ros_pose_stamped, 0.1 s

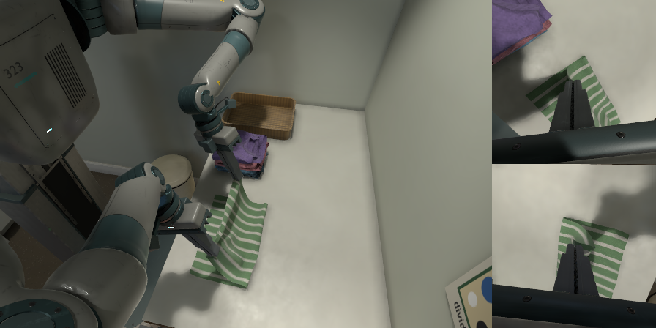R 479 -143 131, 42 3 -91, -91 4 -42, 2. L 487 97 132, 38 -10 -92, 83 -40 39, 2. Base. Camera 623 -424 772, -14 66 -74, 98 19 -1
right_pose: {position: {x: 0.4790, y: -0.1426, z: 0.1305}, orientation: {x: -0.680, y: 0.700, z: -0.141, w: 0.166}}
right_gripper: {position: 0.0019}
left_pose: {position: {x: 0.4873, y: 0.0968, z: 0.1315}, orientation: {x: 0.826, y: 0.526, z: 0.139, w: 0.148}}
left_gripper: {position: 0.0019}
base: {forward: 0.0000, left: 0.0000, turn_left: 0.000}

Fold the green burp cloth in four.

right_pose: {position: {x: 0.5098, y: -0.1451, z: 0.1580}, orientation: {x: -0.684, y: 0.705, z: -0.120, w: 0.143}}
right_gripper: {position: 0.0006}
left_pose: {position: {x: 0.5162, y: 0.0931, z: 0.1589}, orientation: {x: 0.828, y: 0.531, z: 0.114, w: 0.139}}
left_gripper: {position: 0.0003}
base: {forward: 0.0000, left: -0.0001, turn_left: 0.000}
